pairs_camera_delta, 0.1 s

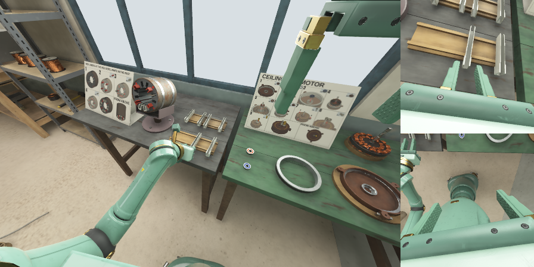R 167 -33 165, 0 71 70, 99 11 -12, 110. L -51 64 605, 30 0 95, 92 28 -29, 30. Base. Camera 530, 0 -71 -70

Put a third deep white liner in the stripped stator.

R: position x=+0 y=+0 z=+0 | L: position x=+3 y=+4 z=+13 rotation rx=+0.0 ry=+0.0 rz=+0.4 | base forward=+0 left=+0 turn_left=+0.0
